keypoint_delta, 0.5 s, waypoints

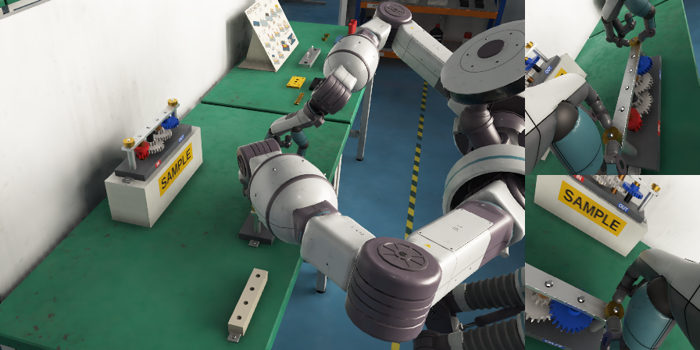R 66 783 1289, -3 100 0, -92 -3 38, 11, tips 23 36 133, 26 79 135, 9 54 79. L -16 779 1041, -1 100 3, 26 3 -97, 11, tips 26 -36 133, 26 -79 136, 9 -56 78. Base. Camera 877, 0 55 84, 100 0 0

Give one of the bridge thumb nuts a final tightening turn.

R501500497488500504513500505t503516493i503483492m500502500 L500502499497500511503500490t496485493i504520489m500500500 B500500500
